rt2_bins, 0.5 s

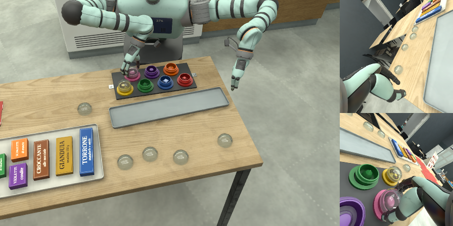R 431 -78 846, 0 0 -100, 77 -64 0, 58, tips 13 4 105, 18 74 105, 3 74 105. L 597 339 932, 0 0 -100, -97 26 0, 8, tips 13 -25 105, 13 -54 106, 5 -37 62. Base. Camera 1514 69 1822, -65 2 -76, -1 100 3

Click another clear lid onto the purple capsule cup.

0 153 106 156 128 128 128 26 128 124 128 128 134 128 128 133 128 128 128 128 128 128 128 228 128 128 128 128 128 128 128 128 128 128 128 128
